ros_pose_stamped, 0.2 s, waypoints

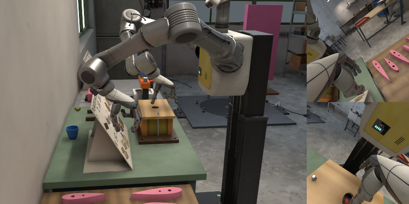R 314 -18 960, 4 -6 -100, -100 0 -4, 73, tips 9 -10 133, 17 112 134, 6 47 85, -11 44 73. L 526 410 1003, 0 0 -100, 100 3 0, 36, tips 14 -25 134, 25 -77 136, 7 -77 135, -11 -44 71. Base. Camera 564 1466 1448, -12 -94 -31, -99 12 1
right_pose: {position: {x: 0.3145, y: -0.0175, z: 0.9600}, orientation: {x: 0.706, y: -0.707, z: 0.033, w: 0.007}}
right_gripper: {position: 0.0730}
right_thumb: {thumb_x: 0.0088, thumb_y: -0.0097, thumb_z: 0.1331}
right_index: {index_x: 0.0166, index_y: 0.1123, index_z: 0.1342}
right_middle: {middle_x: 0.0063, middle_y: 0.0466, middle_z: 0.0854}
right_ring: {ring_x: -0.0114, ring_y: 0.0436, ring_z: 0.0734}
left_pose: {position: {x: 0.5260, y: 0.4104, z: 1.0028}, orientation: {x: -0.697, y: -0.717, z: -0.002, w: 0.001}}
left_gripper: {position: 0.0363}
left_thumb: {thumb_x: 0.0143, thumb_y: -0.0246, thumb_z: 0.1339}
left_index: {index_x: 0.0252, index_y: -0.0771, index_z: 0.1358}
left_middle: {middle_x: 0.0070, middle_y: -0.0771, middle_z: 0.1353}
left_ring: {ring_x: -0.0108, ring_y: -0.0436, ring_z: 0.0714}
base: {forward: 0.0000, left: 0.0000, turn_left: 0.000}

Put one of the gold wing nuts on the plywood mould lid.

right_pose: {position: {x: 0.3149, y: -0.0181, z: 0.9607}, orientation: {x: 0.708, y: -0.705, z: 0.033, w: 0.008}}
right_gripper: {position: 0.0722}
right_thumb: {thumb_x: 0.0092, thumb_y: -0.0080, thumb_z: 0.1335}
right_index: {index_x: 0.0165, index_y: 0.1114, index_z: 0.1348}
right_middle: {middle_x: 0.0063, middle_y: 0.0467, middle_z: 0.0800}
right_ring: {ring_x: -0.0106, ring_y: 0.0435, ring_z: 0.0710}
left_pose: {position: {x: 0.5259, y: 0.4104, z: 1.0028}, orientation: {x: -0.697, y: -0.717, z: -0.002, w: 0.001}}
left_gripper: {position: 0.0370}
left_thumb: {thumb_x: 0.0142, thumb_y: -0.0237, thumb_z: 0.1339}
left_index: {index_x: 0.0252, index_y: -0.0764, index_z: 0.1358}
left_middle: {middle_x: 0.0070, middle_y: -0.0772, middle_z: 0.1353}
left_ring: {ring_x: -0.0108, ring_y: -0.0438, ring_z: 0.0710}
base: {forward: 0.0001, left: 0.0001, turn_left: 0.000}
